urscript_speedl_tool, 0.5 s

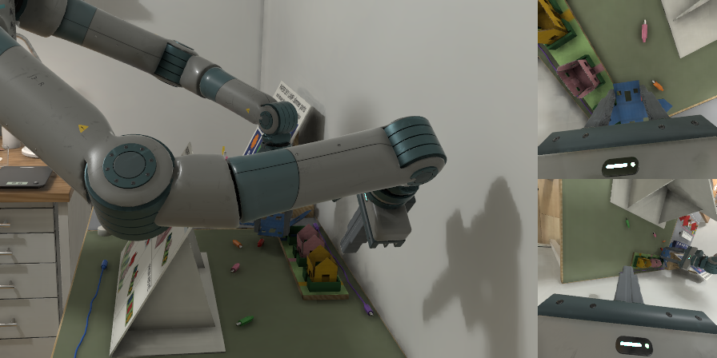R 147 391 949, -15 76 64, -17 -65 74, 0. L 34 551 1416, 0 100 -1, -98 0 18, 57. Base. Camera 1412, 1 29 96, 100 -5 0

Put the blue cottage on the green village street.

speedl(in_tool([0.000, 0.000, 0.000, 0.00, 0.00, 0.00]), a=5) # right
rq_move(255) # right
speedl(in_tool([-0.024, 0.011, -0.002, 0.00, 0.00, 0.54]), a=5) # left
rq_move(147) # left
set_base([0.000, 0.000, 0.000])
